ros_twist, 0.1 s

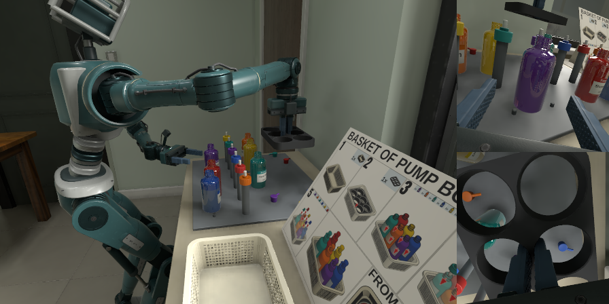R 488 -443 1000, 0 0 -100, 89 -46 1, 6. L 296 -148 887, 51 -86 0, -86 -51 0, 84. Base. Camera -114 -1010 1241, 52 78 -34, 82 -57 -4

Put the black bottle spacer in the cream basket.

right_twist: {linear: {x: -0.176, y: -0.095, z: 0.014}, angular: {x: 0.00, y: 0.00, z: 0.00}}
right_gripper: {position: 0.000}
left_twist: {linear: {x: 0.000, y: 0.000, z: 0.000}, angular: {x: 0.00, y: 0.00, z: 0.00}}
left_gripper: {position: 0.084}
cmd_vel: {linear: {x: 0.000, y: 0.000}, angular: {z: 0.00}}
